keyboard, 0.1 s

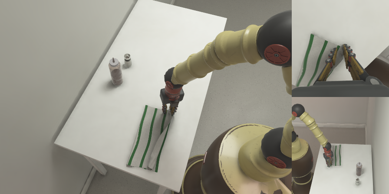R 109 960 463, 0 100 1, 97 0 25, 24. Camera 1900, 0 87 49, 100 0 0

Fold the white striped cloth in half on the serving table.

> d5 w2
